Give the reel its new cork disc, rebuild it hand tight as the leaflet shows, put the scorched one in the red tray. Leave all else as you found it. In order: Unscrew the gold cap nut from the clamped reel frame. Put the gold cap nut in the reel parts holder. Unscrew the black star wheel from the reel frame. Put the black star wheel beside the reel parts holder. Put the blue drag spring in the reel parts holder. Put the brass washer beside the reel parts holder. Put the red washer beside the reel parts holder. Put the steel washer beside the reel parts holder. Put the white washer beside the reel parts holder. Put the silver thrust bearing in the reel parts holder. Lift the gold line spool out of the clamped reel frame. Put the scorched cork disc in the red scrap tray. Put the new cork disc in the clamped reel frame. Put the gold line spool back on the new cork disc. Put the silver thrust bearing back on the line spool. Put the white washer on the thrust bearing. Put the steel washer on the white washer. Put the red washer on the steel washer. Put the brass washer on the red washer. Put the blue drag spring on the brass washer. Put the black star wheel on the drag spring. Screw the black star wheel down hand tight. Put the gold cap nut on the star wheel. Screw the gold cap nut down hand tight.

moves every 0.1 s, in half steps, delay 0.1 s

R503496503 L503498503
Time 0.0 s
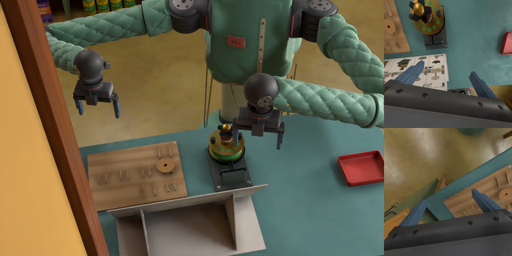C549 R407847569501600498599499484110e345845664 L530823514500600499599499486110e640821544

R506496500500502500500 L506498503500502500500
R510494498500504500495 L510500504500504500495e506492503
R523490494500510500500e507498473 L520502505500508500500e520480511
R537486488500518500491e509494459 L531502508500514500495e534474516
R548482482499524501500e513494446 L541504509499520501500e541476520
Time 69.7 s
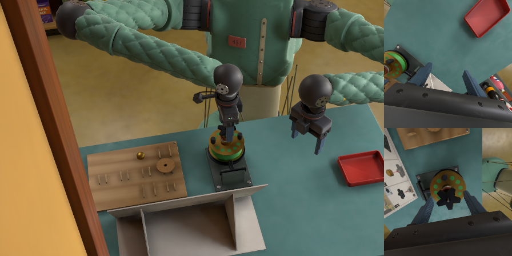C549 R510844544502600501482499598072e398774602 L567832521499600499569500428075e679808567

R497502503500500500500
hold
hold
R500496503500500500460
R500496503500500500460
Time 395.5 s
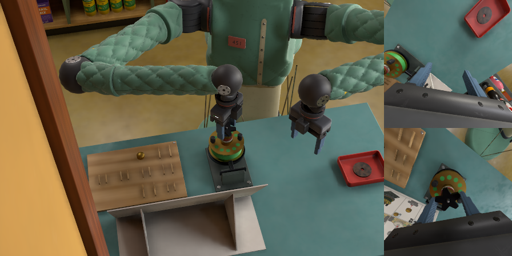C549 R509844545502600500558499581056e394815586 L566832521499600499569500428076e678781579

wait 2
R500498503500508500500
R500498503500516500500
R500498503500530500500
R499498501500546500500
R500498503500564500500e500486503
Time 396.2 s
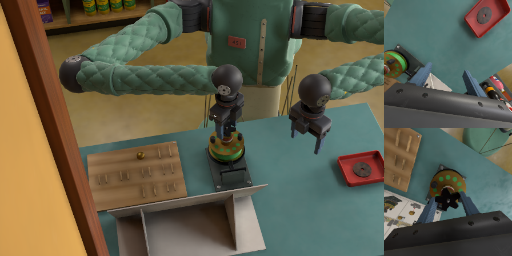C549 R509844545502600500572499570056e394814587 L566832521499600499569500428076e678781579

R500498503499578501500e500480503
R500498503500592500500e502482504
R500498503500598500500e502482504
R500498503500598500500e502480504
R500498503500596500500e502480504
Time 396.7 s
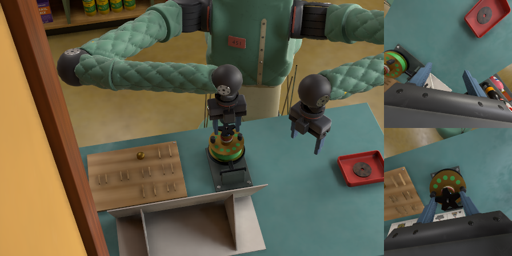C549 R509844546501600498600499497056e393807589 L566831521499600499569500428076e678781579

R500498503500598500500e504480504
R500498503500596500500e504482504
R499498501500596500500e504480504
R499498501500600500500e504478504
R497498503500598500500e504478504
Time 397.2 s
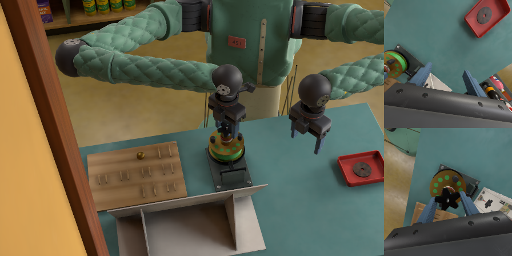C549 R509844546499600498556499417056e393799592 L566831521499600499569500428076e678781579

R497498503500596500500e504478504
R497498503500596500500e506478506
R499498504500596500500e506478506
R499498504500598500500e509478505
R499498504500598500500e509476505
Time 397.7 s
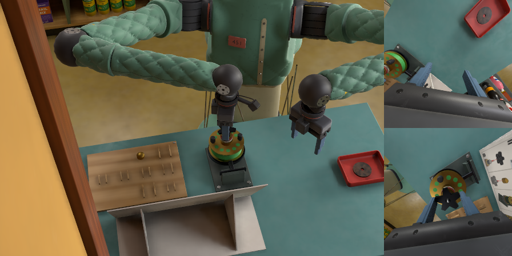C549 R510844546498600499467499406056e394791595 L567832521499600499569500428076e678781579

R500498503500598500500e510474504
R500498503500598500500e510474504
R500498503500598500500e511474505
R500498503500598500500e510472507
R500498503500600500500e510472507
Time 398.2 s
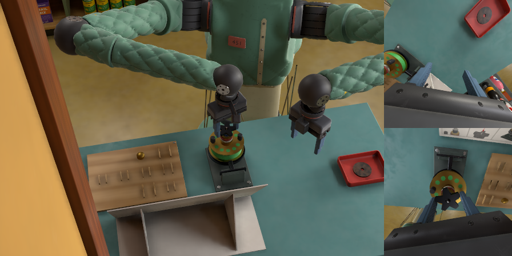C549 R511844545498600502402499480056e396782599 L566832521499600499569500428076e678781579

R499498504500596500500e510472507
R499498504500598500500e511470508
R500498503500600500500e514468508
R500498503500598500500e516468510
R500498503500594500500e516470510
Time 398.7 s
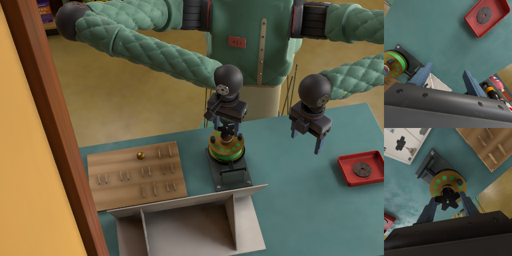C549 R510844545500600502425499566056e399771603 L566832521499600499569500428076e678781579

R500498503500594500500e517468508
R500498503500584500500e517472508
R500498503500570500500e516478504
R499498501500554500500e513484501
R499498501499536499500
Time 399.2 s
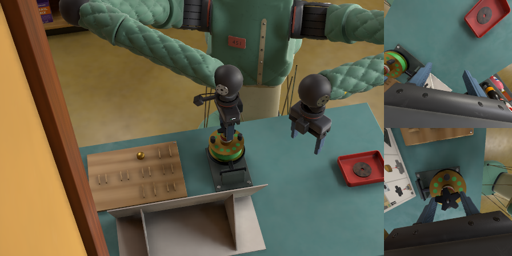C549 R510844545502600502485499599056e403762607 L567831521499600499569500428076e678781579

R499498501499520499500
R499498501500510500500
hold
hold
hold
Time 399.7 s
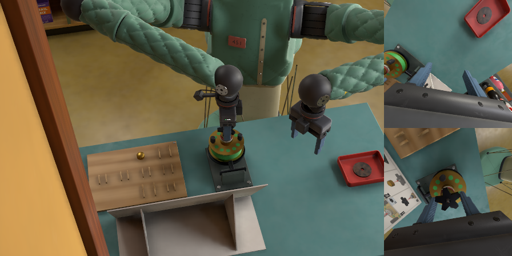C549 R510844545502600501499499600056e403761607 L566832521499600499569500428076e678781579

R499498501499500499514
R499498501499500499512
hold
hold
R499496504500498500500
R499496504500492500500
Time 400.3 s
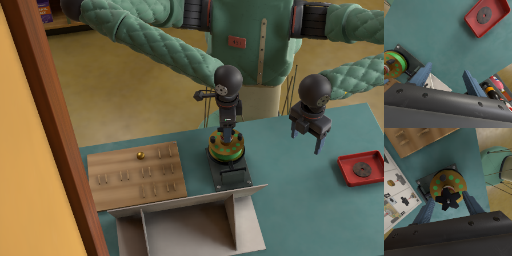C549 R510844544502600501499499600068e403761608 L567832521499600499569500428076e678781579

R497498503500482500500
R499500501500466500500
R499498501500450500500
R499498501500430500500
R499498501500412500500e490542476
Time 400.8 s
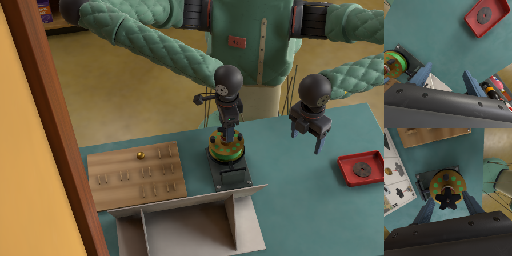C549 R510844544501600502459499591068e400767605 L567832521499600499569500428076e678781579

R500498503500404500500e490544476
R499496504500400500500e488548475
R497498503500398500500e488550475
R499500501499398499500e490548476
R500498503499398499500e492546476
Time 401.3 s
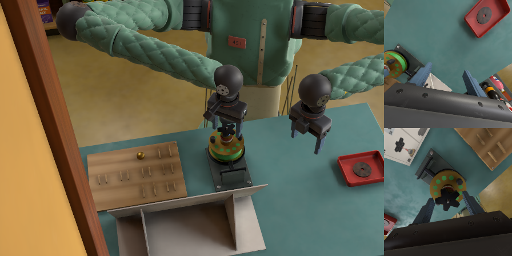C549 R511845545499600502402499518068e397778600 L566832521499600499569500428076e678781579

R500496503500398500500e492546476
R497498503500398500500e494546477
R497498503500398500500e494544480
R497498503500398500500e497542480
R500498503500394500500e497544480
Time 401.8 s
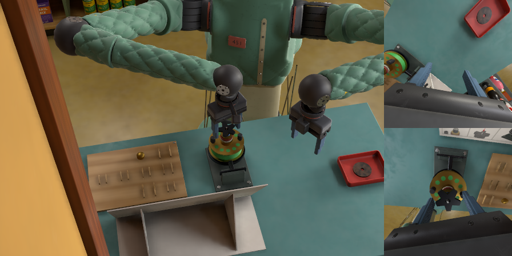C549 R511844546498600501424499435068e394788596 L567832521499600499569500428076e678781579

R500496503500398500500e498542482
R497498503500398500500e498542482
R497498503500396500500e498542482
R499498501500396500500e501540482
R500498503500398500500e502538483
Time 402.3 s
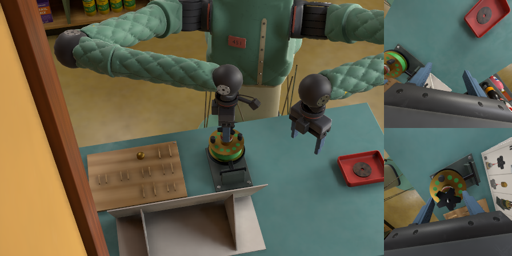C549 R510844546498600499513499401068e393797593 L566831521499600499569500428076e678781579

R500498503500398500500e501538484
R497498503500398500500e503536486
R497498503500396500500e503538486
R497498503500396500500e504538484
R500498503500394500500e504536484
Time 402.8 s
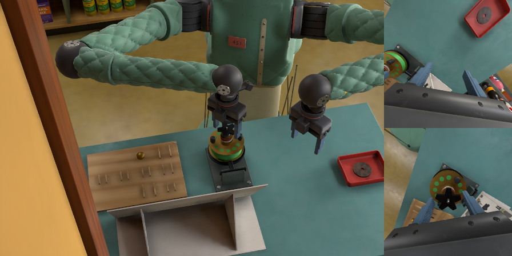C549 R509844546500600498593499465068e393806590 L566831521499600499569500428076e678781579

R499498501500396500500e505534486
R500498503500396500500e505536486
R500498503500402500500e507534487
R500498503500408500500e507530487
R497496503500422500500e504526490
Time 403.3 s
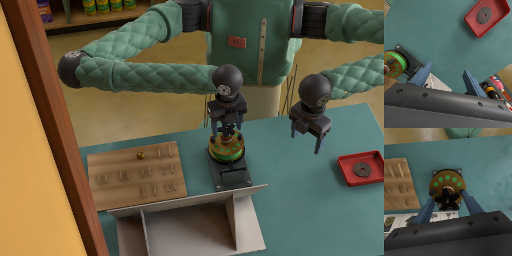C549 R509845545502600499587499549068e394813587 L567832521499600499569500428076e678781579

R497496503500440500500e504520493
R497500503500460500500
R499496501500476500500
R499496501499488501500
hold
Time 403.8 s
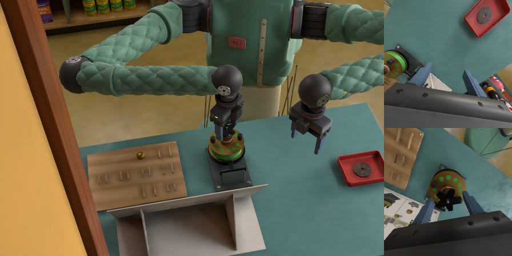C549 R509844545502600500558499581068e394816586 L566831521499600499569500428076e678781579

hold
R497496503500500500460
R497496503500500500460
R499496501500500500460
R500498503500500500460
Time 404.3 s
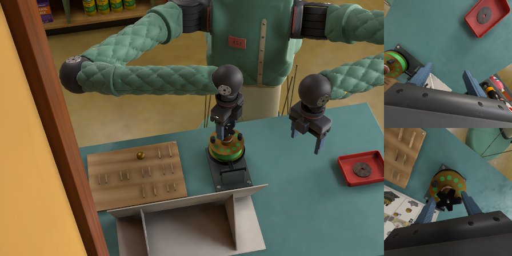C549 R509844545502600500558499582056e394815586 L566832521499600499569500428076e678782579

R500498503499500499490
R500498503499500499490
R500498503500500500490
hold
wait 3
R500498503500510500500
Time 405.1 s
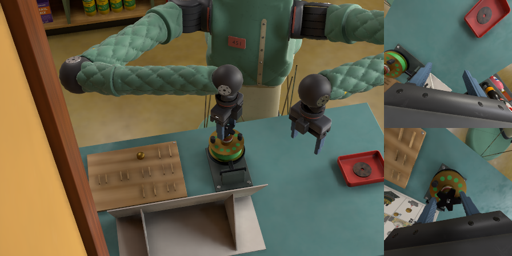C549 R509844545502600499558499582056e394815586 L566832521499600499569500428076e678782579

R500498503500520500500
R500498503500538500500
R500498503500556500500
R500498503500570500500e500486503
R500498503500578500500e499482504
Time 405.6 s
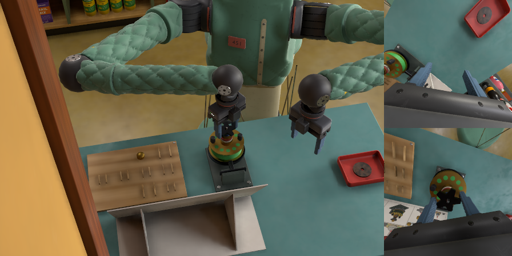C549 R509844545501600499586499550056e394813587 L566832521499600499569500428076e678781579

R500498503500580500500e500486503
R499498501500580500500e500488503
R499498501500582500500e500486503
R499498501500580500500e500486503
R499498501500572500500e500488503
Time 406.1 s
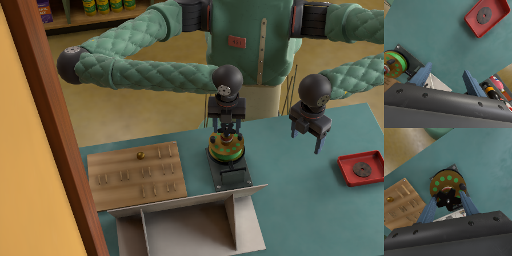C549 R509844546500600498597499475056e393806589 L567831521499600499569500428076e678781579

R499498501500562500500e501492501
R499498501500546500500
R499498501500526500500
R499498501500512500500
hold
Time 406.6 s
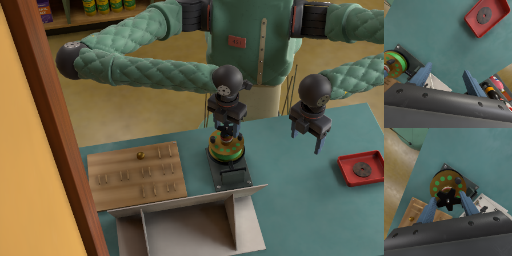C549 R509844546500600498581499442056e393804590 L567832521499600499569500428076e678781579

hold
R499498501500526500500
R499498501500548500500
R499498501500534500500
R499498501499512501500
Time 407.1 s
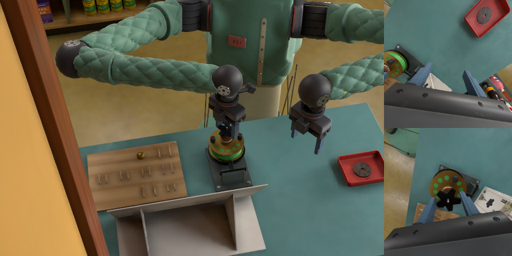C549 R509844546499600498566499425056e393803591 L566832521499600499569500428076e678781579

hold
hold
R499498501500526500500e501494501
R499498501500548500500e503488503
R499498501500536500500
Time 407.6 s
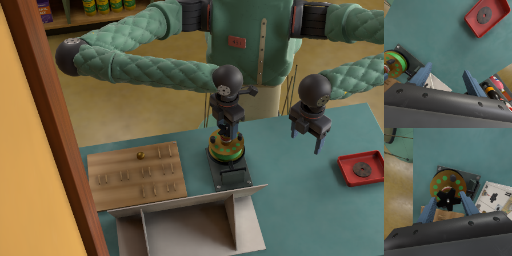C549 R510844546498600498549499413056e393800592 L567832521499600499569500428076e678781579

hold
hold
R499498501500526500500
R499498501500550500500
R499498501500536500500
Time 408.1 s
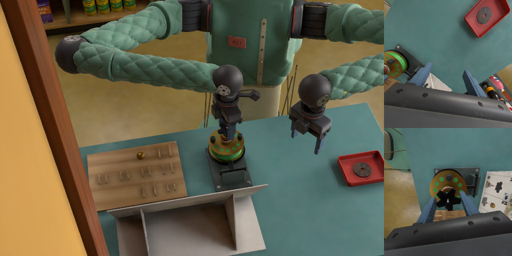C549 R510844546498600499527499404056e393798592 L566831521499600499569500428076e678781579

hold
hold
R499498501500528500500
R499498501500552500500e503486503
R499498501500538500500
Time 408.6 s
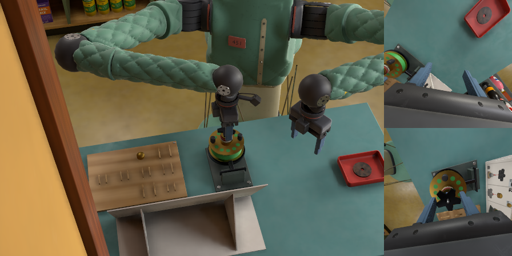C549 R510844546498600499500499400056e394796593 L566831521499600499569500428076e678781579

hold
hold
R499498501500506500500
R499498501500510500500
hold
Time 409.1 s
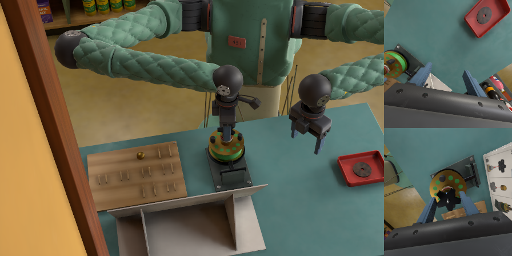C549 R510845546498600500497500400056e394795593 L566832521499600499569500428076e678781579

hold
R500498503499514499500
R500498503499522499500
R499498504500516500500
hold
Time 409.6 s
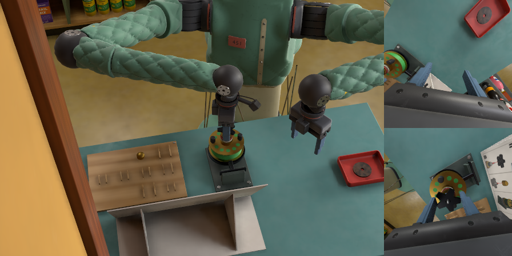C549 R510845546498600499487499401055e394795593 L567832521499600499569500428076e678781579

hold
R499498504500502500514
hold
hold
hold
R497498503500502500500
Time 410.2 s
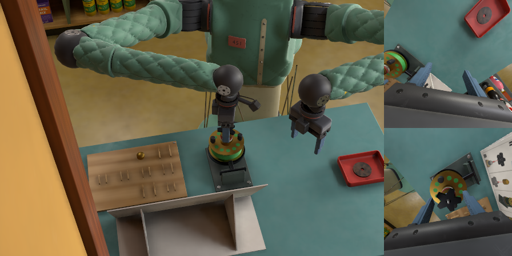C549 R510845546498600499487499401069e394795594 L566831521499600499569500428076e678781579

hold
hold
hold
R499492501
R499484501500498500500
R499472501500496500500
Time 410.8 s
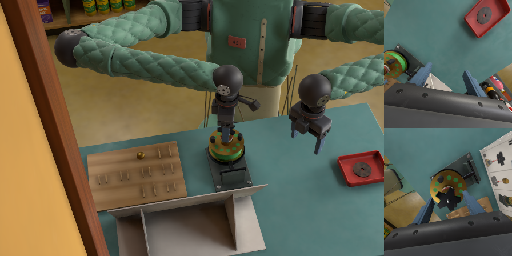C549 R510843546498600500487499401069e394794594 L566832521499600499569500428076e678781579

R494462503500494500496
R470458505500488500500
R445462505500482500490
R425476506499478499500e453516538
R415490505500474500495e446524542
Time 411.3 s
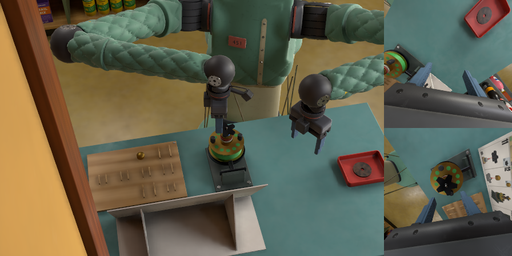C549 R497834547498600499503499400054e387794600 L566831521499600499569500428076e678781579

R411500506500474500500e444532544
R414508506500476500497e446538545
R414518506500478500500e449540545
R417528506500480500497e453542543
R415532505500480500500
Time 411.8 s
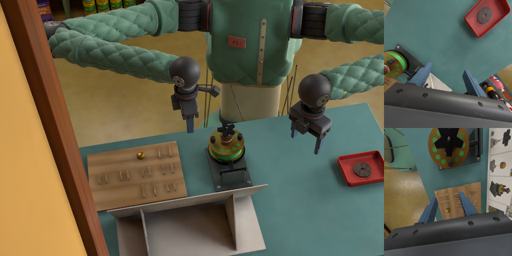C549 R476839548499600499523499403048e371803615 L566831521499600499569500428076e678781579

R417534506501480501497
R418532505500480503500
R419532503499482501497e464534546
R418532505500482500500e466532550
R422532506500480500500e470534546
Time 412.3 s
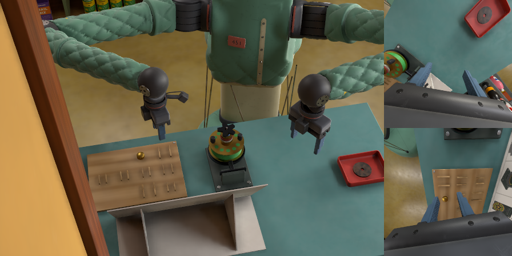C549 R453848549499600499540499408042e359813630 L566831521499600499569500428076e678781579

R425538506500482500500e473536543
R436542506500486500500
R459552505499490501500
R483556503499496501503
R497558503
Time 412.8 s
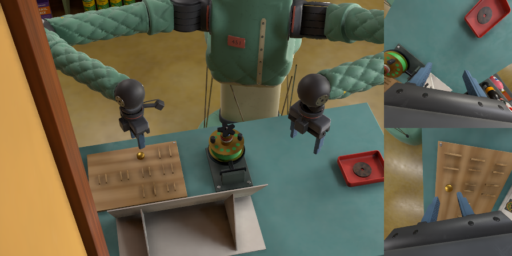C549 R438862550499600498551499414042e353821640 L566831521500600499569500428076e678781579

R504556501
R503548500500500500495e501518490
R501538501e503510491
R501526501
R504514501
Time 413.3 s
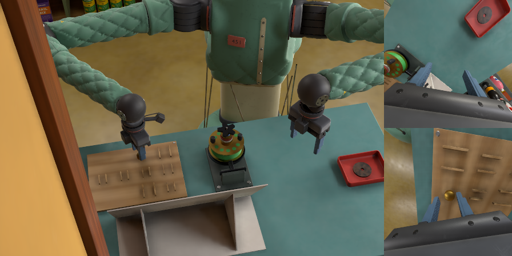C549 R438875550499600498551499414040e352825641 L566832521499600499569500428076e678781579

hold
R501500501
hold
R501498501
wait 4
R503496500
R506496500
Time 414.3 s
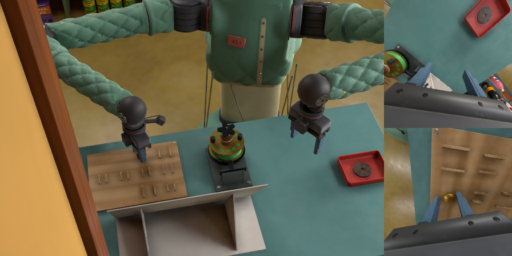C549 R439876549499600498551499414040e352826640 L566831521499600499569500428076e678781579

hold
hold
hold
R503496500500500500493
R504496498500500500460
hold
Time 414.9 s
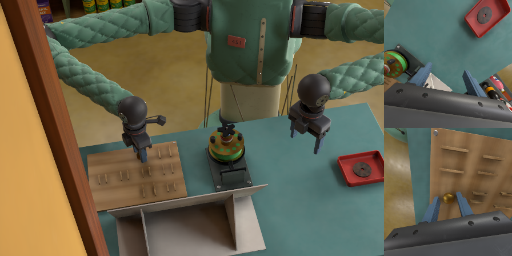C549 R439876549499600498551499414025e353826640 L566831521499600499569500428076e678781579

hold
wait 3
R503492503500498500500
R504486504500494500500
R503478503499490501500
R501468501499486501500
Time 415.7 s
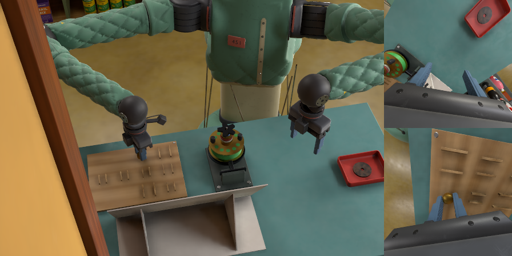C549 R440875549499600498553499415024e353825640 L566831521499600499569500428076e678781579

R501456501500480500500
R501448501500474500500
R504442501501472501500
R511438503501470501500e511476480
R524446501500466500500e514478474
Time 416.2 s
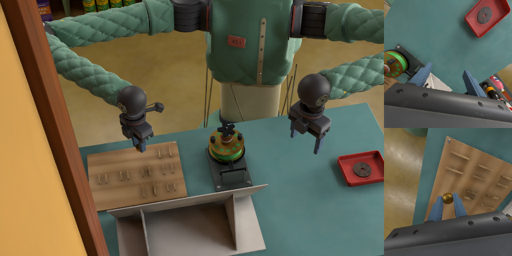C549 R440860549499600498573499432024e354820638 L566831521500600499569500428076e678781579

R538454501500466500500e519482466
R547460500500466500500e523484458
R550460500500464500500
R551460499500464500500
R550462500500466500500
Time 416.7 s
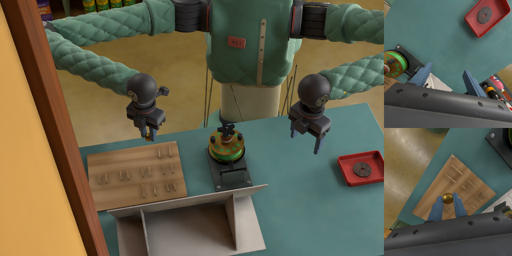C549 R450850548500600498590499457024e359815630 L566831521499600499569500428076e678781579

R548460502500466500500
R545462502500466500500
R547464500500464500500e527482460
R547466500500466500500
R547464500500466500500
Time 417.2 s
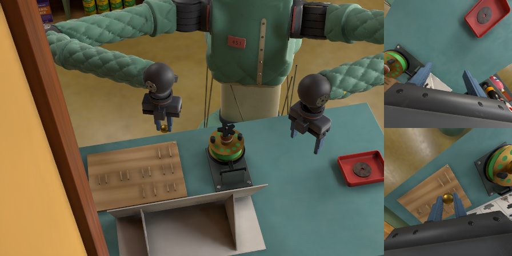C549 R464840548500600498600499492024e366810620 L566831521499600499569500428076e678781579

R548462502500464500500
R551464502500464500500
R550470500500466500500
R554478499500466500500e536488457
R559484499500466500500e539490454
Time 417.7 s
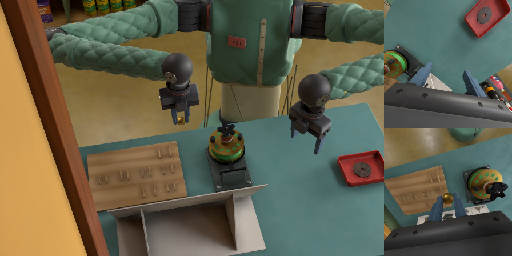C549 R478832547501600498597499526024e374805609 L566831521499600499569500428076e678781579

R562490499500466500500e541498451
R564496497499466499500e543502450
R565496499499466499500e546502450
R564496500500464500500e547502451
R562498502500464500500e549506452
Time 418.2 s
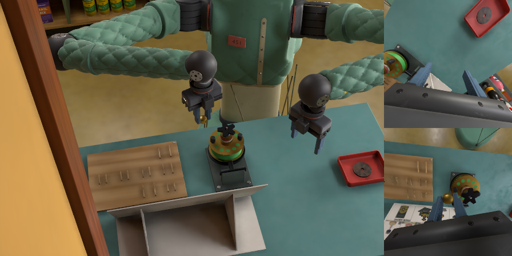C549 R494831546501600499585500553024e386803597 L566832521499600499569500428076e678781579

R561498500501466499500e546508455
R552504500501468499500
R540512502499470499500
R523520502499476499500
R507522501500482500500
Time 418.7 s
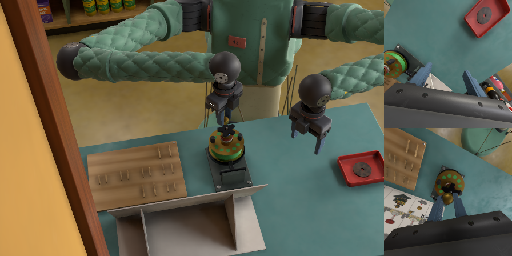C549 R509833545502600499564499576024e395806588 L567832521499600499569500428076e678781579

R499516501500488500500
R499510504
R499504504500498500500
R499500501
hold
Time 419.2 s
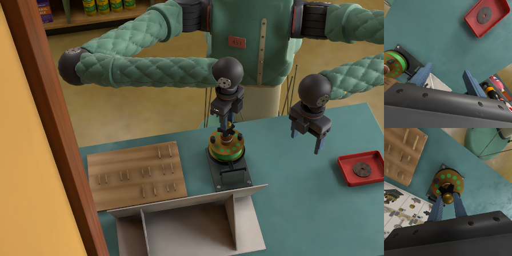C549 R509837545502600500558499581024e395808588 L567831521499600499569500428076e678781579

hold
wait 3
R496498504
hold
hold
hold
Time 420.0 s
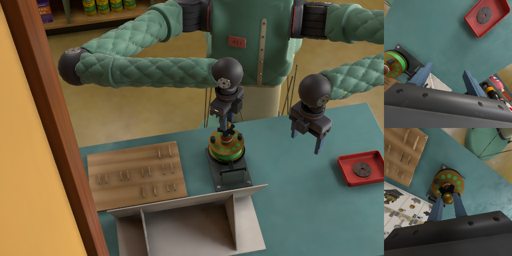C549 R509837545502600500558499581024e394808588 L566832521499600499569500428076e678781579

R497498503
R499500504
R499502504
R497504503
R497504503
R499504501
R499504501
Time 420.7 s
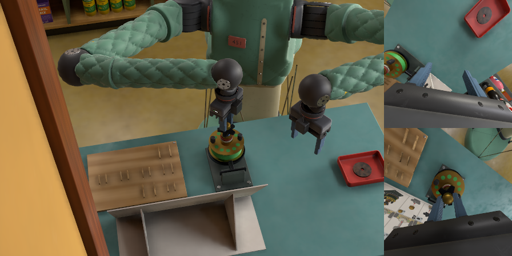C549 R509839545502600500558499581024e394809588 L566832521499600499569500428076e678781579

R497504503
R497502503
hold
R497504503
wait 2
R497504503500506500500
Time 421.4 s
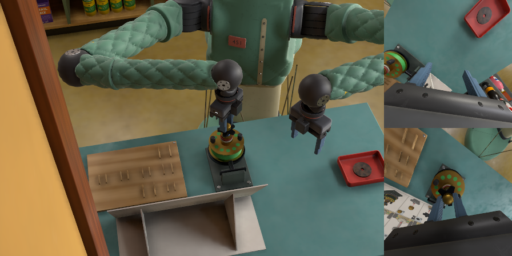C549 R509839545502600500558499581024e394810588 L567832521499600499569500428076e678781579

R497504503500516500500e500498500
R497504503500532500500
R497504503499546501500
R500504503499564501500
R500504503500580500500e502484504
